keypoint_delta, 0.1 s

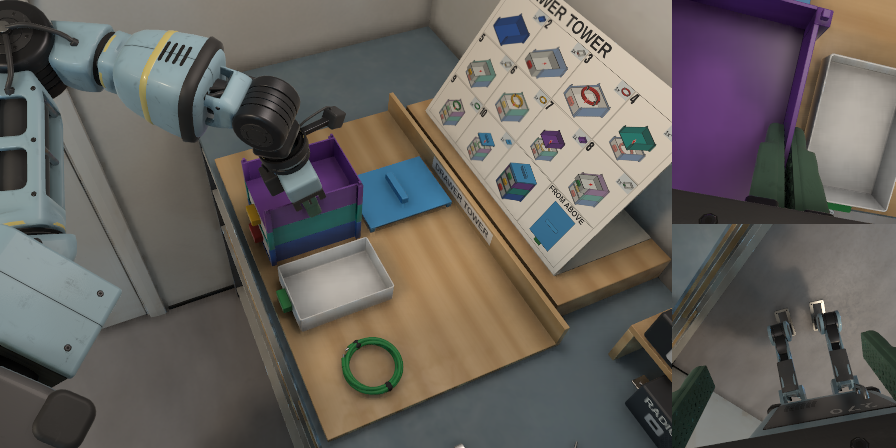R -99 456 26, 0 100 0, -25 0 -97, 110. L -37 679 580, 24 97 10, 38 0 -92, 3. Camera 1644, 0 78 63, 100 0 0

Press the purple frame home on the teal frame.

R500500499 L500496499498499507502499498
